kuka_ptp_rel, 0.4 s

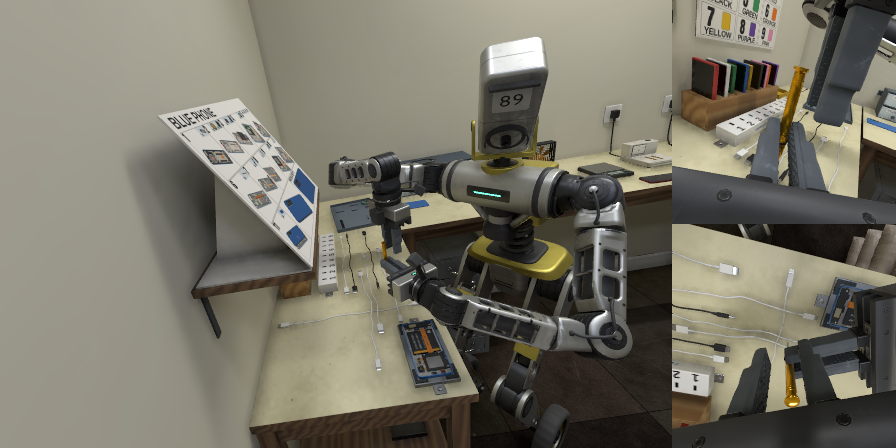R joints 104 33 -79 108 -73 104 -92, 379 -102 198, 0 0 -100, 19 98 0, 27. L joints 44 19 -47 95 122 -53 -65, 407 -98 162, -19 -98 2, -98 19 0, 9. Torso joints 331. Base. Camera 899 425 612, -51 -75 -41, -77 62 -17

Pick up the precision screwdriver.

R: PTP_REL {A1 1.92, A2 -0.65, A3 -4.58, A4 -4.55, A5 -0.35, A6 -1.71, A7 -4.67}
R: GRIP(21.0)
L: PTP_REL {A1 0.23, A2 0.07, A3 0.03, A4 0.25, A5 -0.05, A6 0.10, A7 0.42}
L: GRIP(6.5)
SET_torso({t1 -2.6})
